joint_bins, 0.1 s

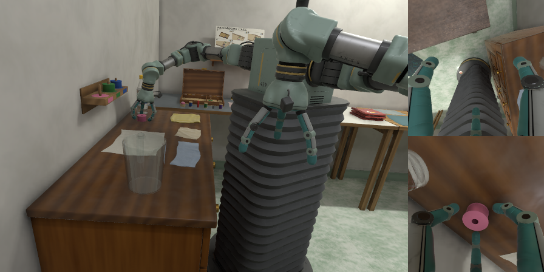R joints 97 79 -119 94 -122 72 101, 432 -569 175, 15 -14 -98, 21 97 -11, 71, tips 0 -44 146, 38 21 146, -38 22 146. L joints 94 67 -78 128 -124 127 2, 364 317 356, 0 0 -100, 97 -26 0, 142, tips 0 82 147, 71 -41 147, -71 -41 147. Torso joints 395. Base. Camera 776 696 565, -47 -81 -35, -88 47 7

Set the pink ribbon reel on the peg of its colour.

128 128 128 128 128 128 128 117 128 131 128 125 126 128 130 126 128 128 128 128 128 128 128 128 255 128 128 128 128 128 128 128 128 128 128 128 128 128
